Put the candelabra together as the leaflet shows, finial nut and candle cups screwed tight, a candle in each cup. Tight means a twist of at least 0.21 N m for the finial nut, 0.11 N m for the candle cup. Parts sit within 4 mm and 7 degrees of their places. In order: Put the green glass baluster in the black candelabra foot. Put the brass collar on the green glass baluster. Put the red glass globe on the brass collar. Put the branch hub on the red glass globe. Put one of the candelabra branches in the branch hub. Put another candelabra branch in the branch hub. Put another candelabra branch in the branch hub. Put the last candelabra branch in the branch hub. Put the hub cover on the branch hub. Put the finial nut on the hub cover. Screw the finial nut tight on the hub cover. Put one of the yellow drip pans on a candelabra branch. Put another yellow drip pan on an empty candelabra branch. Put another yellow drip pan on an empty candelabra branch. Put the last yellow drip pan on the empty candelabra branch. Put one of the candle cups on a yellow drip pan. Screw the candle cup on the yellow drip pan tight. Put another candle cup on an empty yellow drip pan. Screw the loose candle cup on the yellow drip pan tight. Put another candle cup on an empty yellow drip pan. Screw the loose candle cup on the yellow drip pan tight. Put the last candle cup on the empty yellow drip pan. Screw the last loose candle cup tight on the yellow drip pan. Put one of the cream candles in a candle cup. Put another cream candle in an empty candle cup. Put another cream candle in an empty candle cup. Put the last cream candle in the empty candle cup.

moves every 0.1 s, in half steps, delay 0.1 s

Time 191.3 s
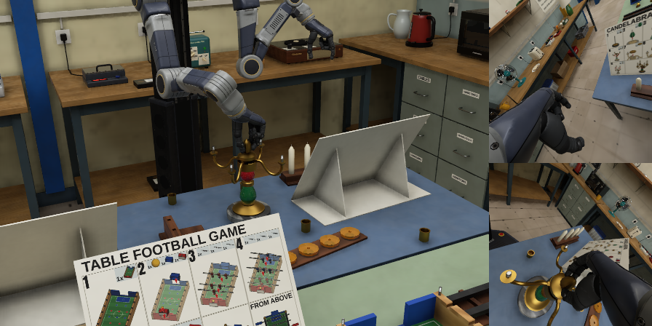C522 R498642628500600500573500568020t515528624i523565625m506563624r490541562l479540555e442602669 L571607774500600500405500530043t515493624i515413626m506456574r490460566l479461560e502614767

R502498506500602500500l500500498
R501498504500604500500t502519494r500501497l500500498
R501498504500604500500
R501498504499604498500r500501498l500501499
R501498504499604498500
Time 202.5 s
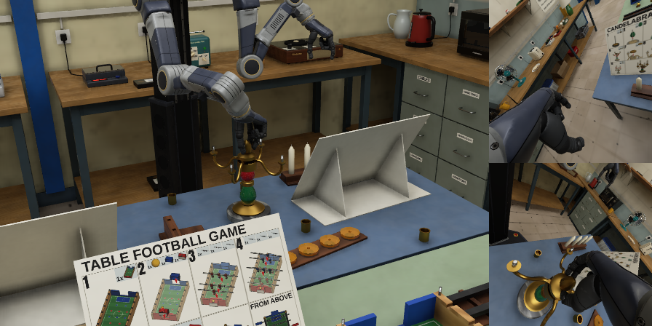C522 R498642628500600500553500585031t515524624i524570625m506570625r490541566l479539560e444599665 L572607774500600500405500530043t515493624i515413626m506456574r490460566l479461560e502614767

Rt500502500i500498500m500497500
Rt500510500i500490500m500489500
Rt500510500i500490500
Rt500501500i500501500m500501500
Rt501507498i499500499m500502499r500500498l500500498
Rt501515495i498496498m500498497r500500497
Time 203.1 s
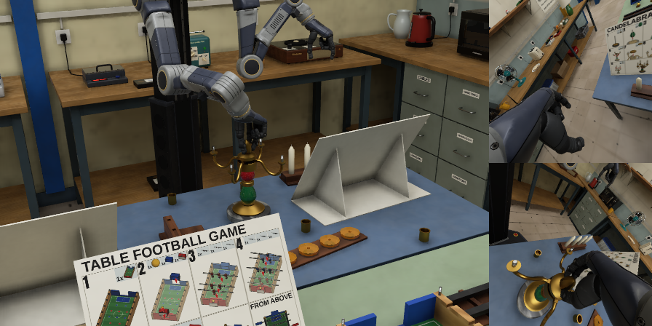C522 R498642628500600500553500585022t515527625i524565626m506563626r490541566l479539560e444599665 L572607774500600500405500530043t515493624i515413626m506456574r490460566l479461560e502614767

R499498503500502500500t502518494i499493498m500494497l500500497
R499498503500520500500t502519494i499490497m500492497r500500497
R500498504500544500500r500500497l501501498
R500496504500572500500t502515496i499491498m499494499l501501498
R500498504500592500500t502517495r500500497l501501498
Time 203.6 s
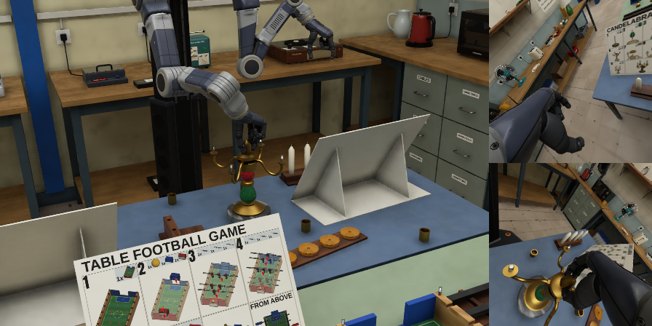C522 R498642628500600500566500575020t515529624i524565625m507562624r490541562l479540556e442602668 L572607774500600500405500530043t515493624i515413626m506456574r490460566l479461560e502614767

R500498504500602500500t503519494m499494498l500500498
R500498504500604500500i498491497r500501497l500500498
R500498504500604500500l500500498
R501498504500604500500
R501498504499602498500r499501498l500501498
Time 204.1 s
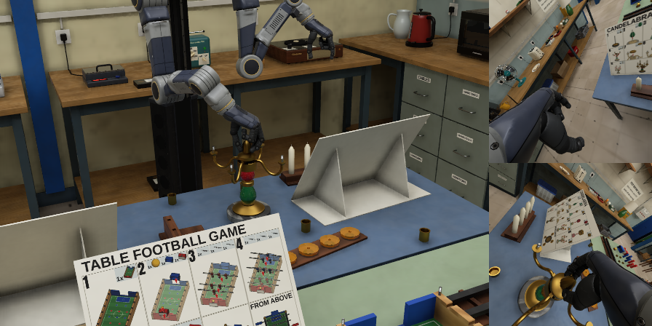C522 R498642628499600500600501502019t513529624i524564625m505562624r490541558l479540553e434613689 L571607774500600500405500530043t515493624i515413626m506456574r490460566l479461560e502614767

R501498504499600498500
R501498504498598501500e496504538
R503498503498598501500t506519495r500501499e515500526
R503498503500600500500
R503498503500604500500
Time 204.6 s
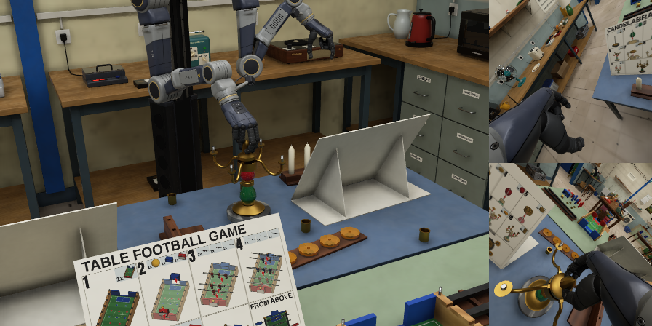C522 R497642628500600501552501415019t513529624i524564625m505562624r490542556l478541551e431615702 L571607774500600500405501530043t515493624i515413626m506456574r490460566l479461560e502614767

R503498503498604501500
R503498501498604501500
R503498501498604501500
R503498501500604500500
R503498501500590500500
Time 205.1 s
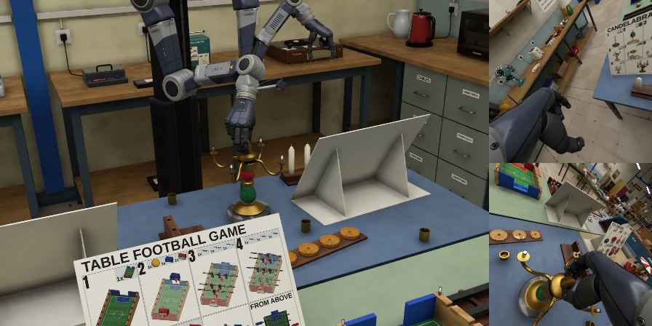C522 R497642629501600501467501405019t513529624i524565625m505562624r490543556l478541551e446611697 L571607775500600500405501530043t515493624i515413626m506456574r490460566l479461560e502614767

R502498499501570502500
R502498499501542502500
R500498500500516500500
hold
R499498498t507518494i498490497
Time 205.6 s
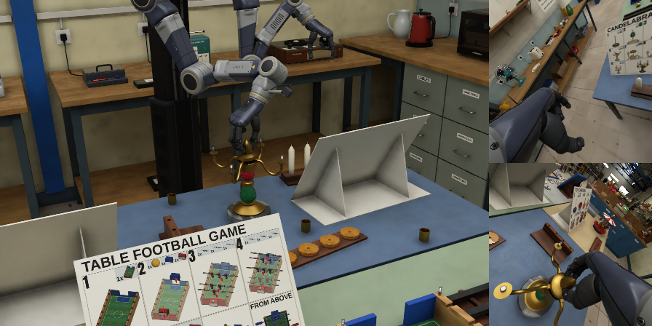C522 R498642629500600500418500443019t514529624i524565625m505563624r490543556l478541551e459605693 L572607774500600500405500530043t515493624i515413626m506456574r490460566l479461560e502614767

Rt506516495
Rt502507498i499496499m500497499
R499498498500496500500t499500500i501500500m500501500
R499498498500480500500t499499500i501502500m500502500
R499498498498458501500t500498500i500503500m500503500
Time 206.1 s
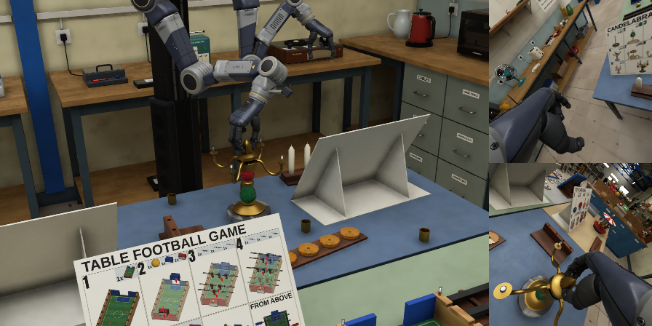C522 R498642629500600500418501443021t514529624i523566625m505563624r490543556l478541551e459605693 L572607775500600500405500530043t515493624i515413626m506456574r490460566l479461560e502614767

R500500500500432500500t500497500i500504500m500504500
R498500501500410500500t500497500i500502500
R496498501499400498500i500499500
R496498501499398498500i500499500m500501500r500499502l500499501
R498500501500398500500t501499500m501501500r500498506l500498505
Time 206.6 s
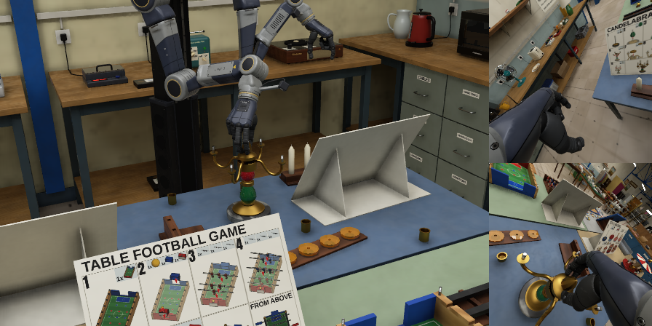C522 R498642628500600500472501404029t514524624i524569625m505568625r490543556l478541551e443612698 L572607774500600500405500530043t515493624i515413626m506456574r490460566l479461560e502614767

R500500500500396500500i500501500m501502500r500499504l500499504
R499500498499398498500r500499503l500499503
R499500498499402498500r500499505l501499504e478502493
R500498500499402498500l501499504
R497498499499402498500r500500504e506496459
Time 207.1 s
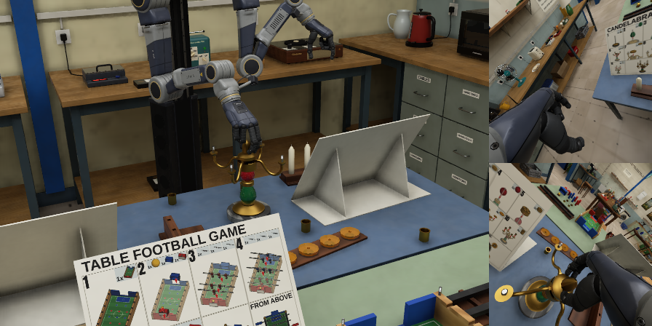C522 R498642629499600500563501423031t514524624i524569625m506570625r490540562l478539556e430615702 L572607774500600500405500530043t515493624i515413626m506456574r490460566l479461560e502614767

R497500499501410497500
R497500499502428499500l500500501
R498498501500452500500
R498498501500478500500
hold
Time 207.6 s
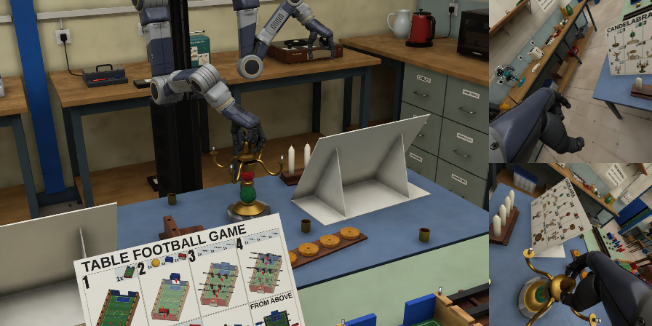C522 R498642628500600500599500485032t515523624i524570625m506570625r490540566l478539559e433613691 L572607774500600500405500530043t515493624i515413626m506456574r490460566l479461560e502614767

hold
hold
Rt500509500i500492500m500493500
Rt500511500i500489500m500489500
Rt501501499i499500500m500501500
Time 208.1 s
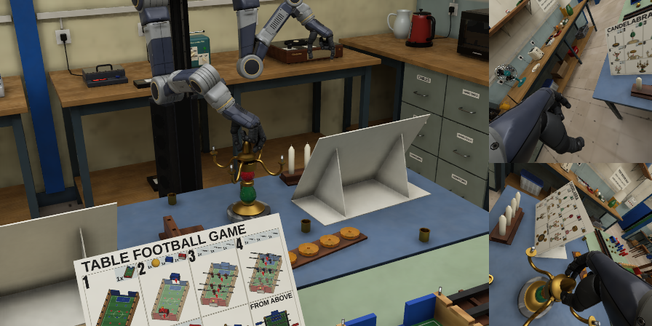C522 R498642628500600500599500487029t515524624i524568625m506569625r490540566l478539560e434613691 L572607774500600500405500530043t515493624i515413626m506456574r490460566l479461560e502614767

Rt501507497i499502499m500503499r500500499l501501499
Rt502514495i499498498m500500498r500500497l501500497
Rt502516495i499495498m500495498l501500497
R501498502500514500500t502517495r500500497l501500497
R501498502500536500500i499494499m500497499r500500497l501500497
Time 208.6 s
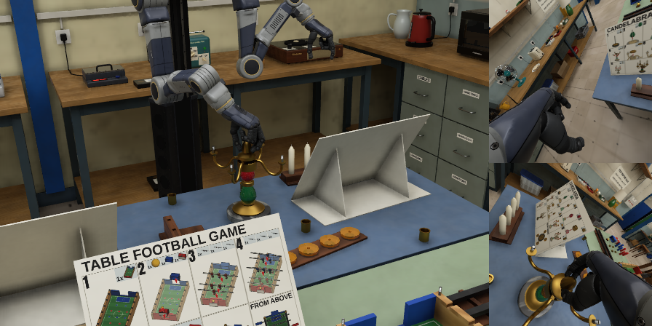C522 R498642628500600500599500487023t515527624i523565624m506565624r490540564l479539558e433613691 L571607774500600500405500530043t515493624i515413626m506456574r490460566l479461560e502614767

R501498502500562500500t502518495i499493498m500496499
R501498502500584500500i499492498r500500497l500500498
R501498502497598499500m500495499l500500498e492506546
R500498500497602499500r500501497l500501498e508502538
R500498500500602500500t504518495
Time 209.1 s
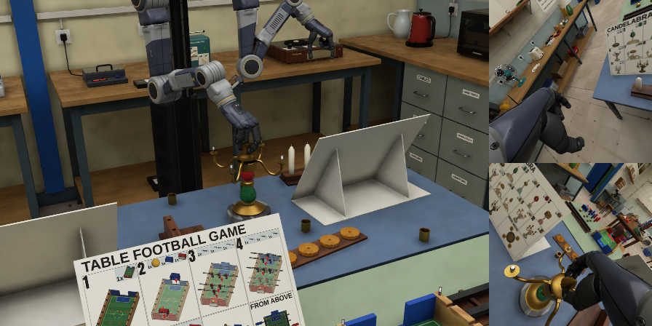C522 R498642628500600501573501431021t514529623i523565625m506564624r490540559l479539553e430615701 L571607774500600500405501530043t515493624i515413626m506456574r490460566l479461560e502614767

R500500500500602500500l500501499e536496503
R500500500498602501500r499501499l500501499
R501498502498604501500
R500498500498608501500
R498500501500608500500r500501499l500501499
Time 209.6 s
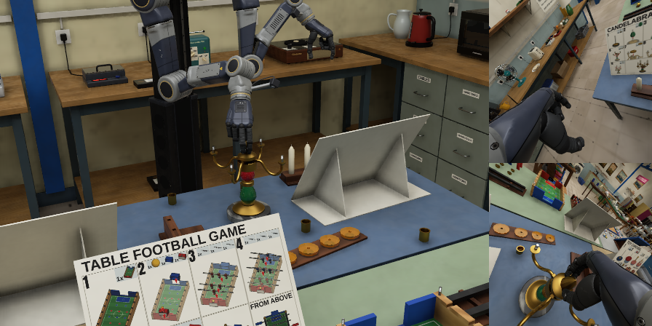C522 R498642628501600501496501400020t514529624i524565625m506564624r490541557l479541552e441613701 L572607775500600500405500530043t515493624i515413626m506456574r490460566l479461560e502614767

R498498501500602500500
R498498501501582502500
R498498501501558502500
R496498501500530500500
R496498501500510500500t505517495i499491497m499494497r500501500
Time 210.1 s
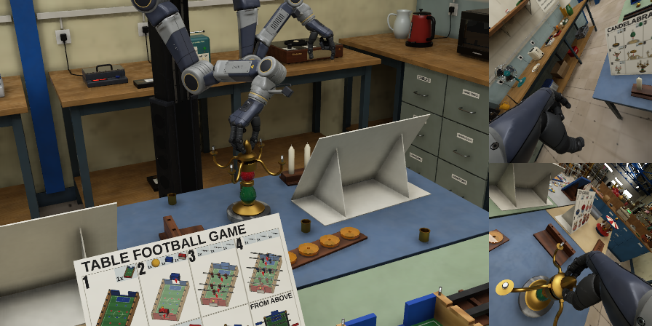C522 R498642629500600500418501443020t514529624i524565625m506564624r490542556l478542551e461604695 L572607774500600500405500530043t515493624i515413626m506456574r490460566l479461560e502614767

hold
hold
hold
Rt503511497i498494498m500498499
R495498498
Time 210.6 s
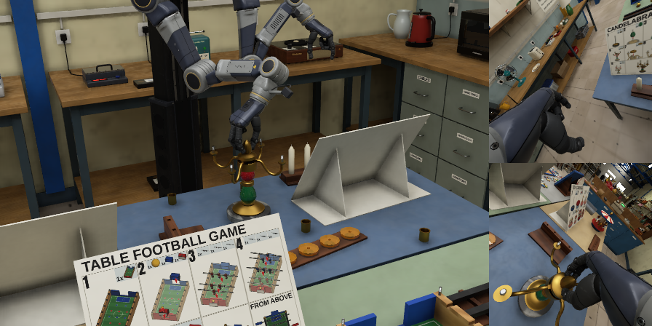C522 R498642629500600500416500446020t515529624i524565625m505564623r490543556l478542551e462604695 L572607775500600500405500530043t515493624i515413626m506456574r490460566l479461560e502614767

hold
Rt503513496i499493498
Rt503515496i499492498m500496499
Rt503517495i499491498m500495499
Rt503516496
Rt501507498i499496499m500498499
R496498500500496500500t500499500i500501500m500501500
R496498500500480500500t500498500i500502500m500503500
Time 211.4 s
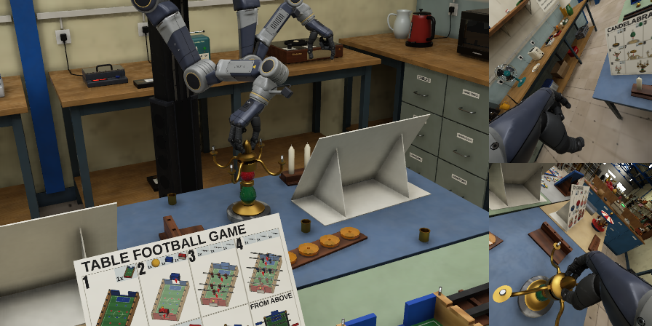C522 R498642629500600500416500446021t515528624i523565625m505563624r490543556l478542551e462604694 L572607775500600500405500530043t515493624i515413626m506456574r490460566l479461560e502614767

R496498500500460500500i500503500m500503500
R496500501500434500500i500502500
R498500501499412498500i500500499
R498500501499402498500i500499500
R498498501500398500500
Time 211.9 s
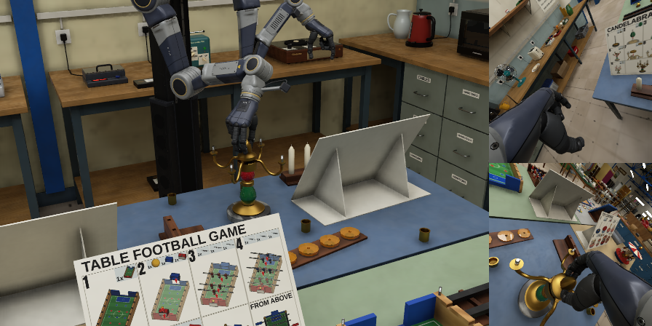C522 R498642628500600501459501409026t515526624i523568624m505566624r490543556l478542551e450610699 L572607774500600500405500530043t515493624i515413626m506456574r490460566l479461560e502614767

R497500499500398500500
R499500498499398498500t500499500
R499500498499400498500r500500501l500500501
R500498500499402498500e474502495
R500498500499402498500t500499500i500501500m500501500r500499502l500499501e485500478
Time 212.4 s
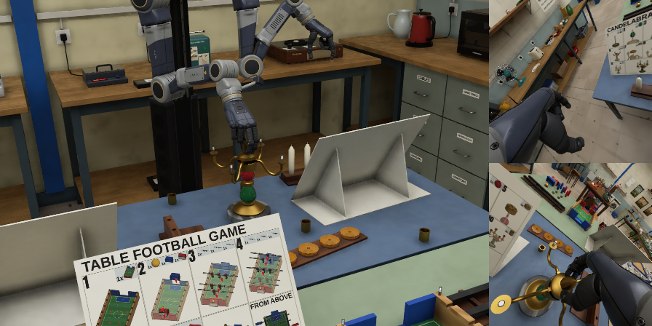C522 R498642628499600501551501414027t515525624i523567625m505566624r490543557l478542551e433615703 L572607774500600500405500530043t515493624i515413626m506456574r490460566l479461560e502614767

R497500499501404497500l500499501
R497498499501412497500t500499500i500502500m501502501r500500503l501498503
R499496498501428497500m501502501r500500504l500499502
R498498501501454497500m501502501r500500504l501499505
R498498501499480498500
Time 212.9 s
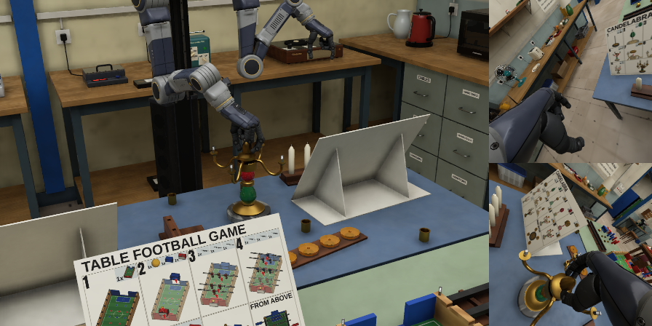C522 R498642628500600500596500471029t515524624i523569625m506568624r490542560l478540554e434614695 L572607774500600500405500530043t515493624i515413626m506456574r490460566l479461560e502614767

Rr500500502l501499504
Rr500500502l500500502
Rm500501500l500500502
Rr500499501
Rt500499500r500499501
R501502502
